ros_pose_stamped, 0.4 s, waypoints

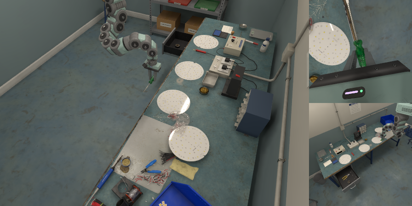R 414 -127 906, 0 0 -100, -100 8 0, 26. Base. Camera 830 -1170 1939, -23 61 -76, 93 36 0
pose: {position: {x: 0.4139, y: -0.1270, z: 0.9063}, orientation: {x: 0.679, y: -0.734, z: 0.001, w: 0.001}}
gripper: {position: 0.0262}
base: {forward: 0.0000, left: 0.0000, turn_left: 0.000}

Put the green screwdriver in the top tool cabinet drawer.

pose: {position: {x: 0.4136, y: -0.1270, z: 0.9065}, orientation: {x: 0.679, y: -0.734, z: 0.001, w: 0.001}}
gripper: {position: 0.0000}
base: {forward: 0.0170, left: 0.1182, turn_left: 0.043}
